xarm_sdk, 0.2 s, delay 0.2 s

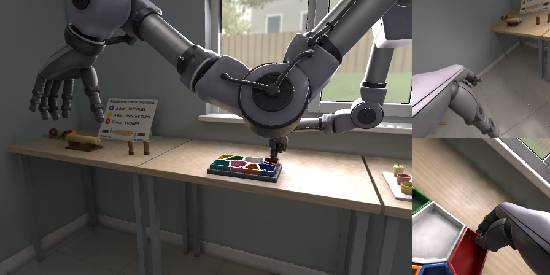R 400 -411 47, 1 12 -99, 16 -98 -12, 0, tips 15 40 124, 21 54 125, 5 53 124, -12 43 56, -28 40 50. L 592 425 352, 0 0 -100, -100 0 0, 96, tips 15 12 123, 26 -105 124, 5 -106 125, -16 -106 122, -40 -102 103. Base. Camera 119 773 429, 46 -86 -23, -88 -47 -1
right.set_servo_cartesian([400.1, -411.2, 46.7, -173.2, -1.9, 9.1])
right.set_gripper_position(0)
right.move_thumb(14.8, 40.4, 124.1)
right.move_index(21.0, 54.0, 124.9)
right.move_middle(5.0, 53.2, 124.4)
right.move_ring(-11.8, 43.2, 55.9)
right.move_little(-27.8, 40.1, 50.3)
left.set_servo_cartesian([592.5, 424.7, 352.2, 180.0, 0.0, -90.0])
left.set_gripper_position(850)
left.move_thumb(15.0, 12.0, 123.1)
left.move_index(25.9, -105.4, 124.4)
left.move_middle(5.0, -106.2, 125.3)
left.move_ring(-16.1, -106.3, 121.7)
left.move_little(-39.7, -102.0, 103.2)
base.move(0.0, 0.0, 0.0)

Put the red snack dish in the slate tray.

right.set_servo_cartesian([400.0, -410.7, 40.9, -173.1, -2.0, 9.1])
right.set_gripper_position(4)
right.move_thumb(18.8, 67.1, 110.9)
right.move_index(20.1, 40.0, 118.7)
right.move_middle(5.0, 42.7, 118.9)
right.move_ring(-11.7, 43.3, 56.0)
right.move_little(-27.5, 40.2, 50.3)
left.set_servo_cartesian([592.9, 424.7, 352.4, 180.0, 0.0, -90.0])
base.move(0.0, -0.1, 0.0)
